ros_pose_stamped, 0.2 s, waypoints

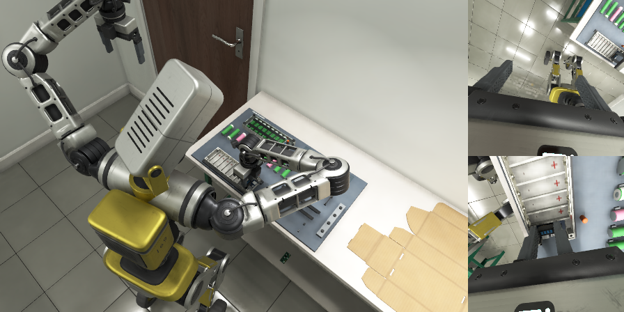R 336 -155 41, 0 0 -100, 96 -27 0, 27. L 343 282 448, 0 0 -100, 0 -100 0, 110. Base. Camera -281 -384 1076, 54 25 -80, 44 -90 2
right_pose: {position: {x: 0.3363, y: -0.1554, z: 0.0413}, orientation: {x: -0.798, y: -0.603, z: 0.002, w: 0.000}}
right_gripper: {position: 0.0269}
left_pose: {position: {x: 0.3435, y: 0.2825, z: 0.4481}, orientation: {x: 1.000, y: 0.001, z: 0.000, w: 0.000}}
left_gripper: {position: 0.1100}
base: {forward: 0.0000, left: 0.0000, turn_left: 0.000}

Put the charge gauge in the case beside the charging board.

right_pose: {position: {x: 0.3361, y: -0.1559, z: 0.0354}, orientation: {x: -0.798, y: -0.603, z: 0.002, w: 0.000}}
right_gripper: {position: 0.0002}
left_pose: {position: {x: 0.3437, y: 0.2824, z: 0.4483}, orientation: {x: 1.000, y: 0.000, z: 0.000, w: 0.000}}
base: {forward: -0.0002, left: 0.0000, turn_left: 0.000}
